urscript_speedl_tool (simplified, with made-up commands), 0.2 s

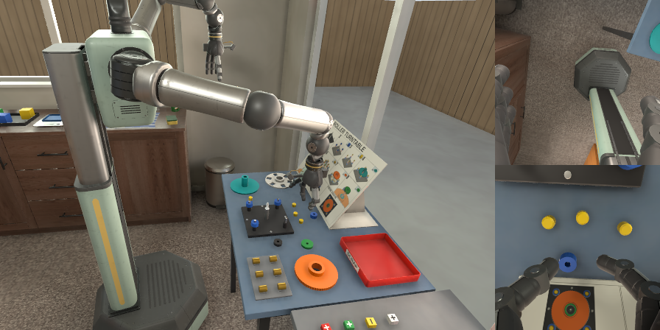R 247 630 873, -1 100 -1, -28 0 96, 38, tips 0 -28 145, 23 101 131, 0 27 147, -23 101 131. L -137 281 1366, 0 100 0, 34 0 -94, 126, tips 0 76 145, 23 -74 147, 0 -74 147, -23 -74 147. Base. Camera 696, 2 48 88, 100 -4 0

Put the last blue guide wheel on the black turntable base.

right: speedl(in_tool([-0.101, -0.054, 0.054, 0.00, 0.01, 0.41]), a=5)
right: rq_move(177)
right: set_thumb([0.000, 0.000, 0.000])
right: set_index([0.000, 0.000, 0.000])
right: set_middle([0.000, 0.000, 0.000])
right: set_ring([0.000, 0.000, 0.000])
left: speedl(in_tool([0.000, 0.000, 0.000, 0.00, 0.00, 0.00]), a=5)
left: rq_move(0)
left: set_thumb([0.000, 0.000, 0.000])
left: set_index([0.000, 0.000, 0.000])
left: set_middle([0.000, 0.000, 0.000])
left: set_ring([0.000, 0.000, 0.000])
set_base([0.000, 0.000, 0.00])
